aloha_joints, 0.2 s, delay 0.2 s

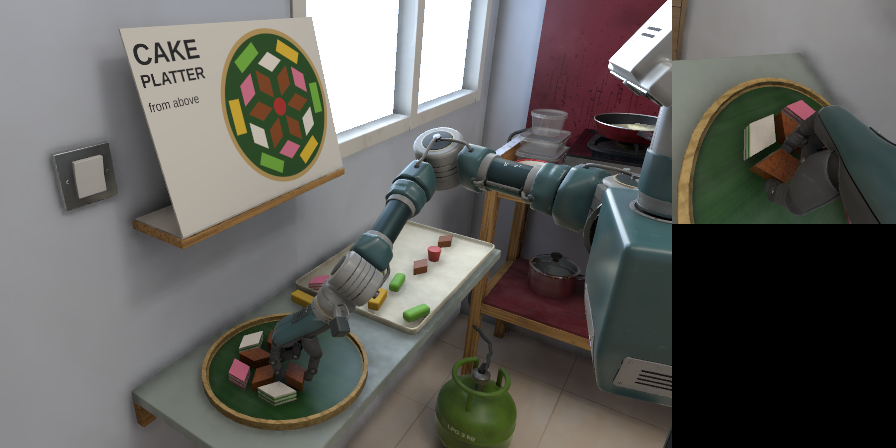R joints 94 28 -116 105 -134 54 -96, 552 14 33, 0 0 -100, 96 26 0, 18, tips 16 24 124, 15 68 125, 7 45 65, -10 42 58, -22 41 52. Torso joints 631. Base. Camera 238 673 666, 31 -85 -42, -94 -34 1
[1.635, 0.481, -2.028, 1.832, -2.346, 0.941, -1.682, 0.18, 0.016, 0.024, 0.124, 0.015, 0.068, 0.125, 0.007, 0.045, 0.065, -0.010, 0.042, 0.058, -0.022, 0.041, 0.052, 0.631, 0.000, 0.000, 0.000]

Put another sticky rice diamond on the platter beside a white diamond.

[1.615, 0.481, -2.033, 1.824, -2.371, 0.932, -1.674, 0.02, 0.015, 0.031, 0.123, 0.016, 0.062, 0.124, 0.007, 0.045, 0.065, -0.011, 0.042, 0.057, -0.021, 0.041, 0.053, 0.631, 0.000, 0.000, 0.000]
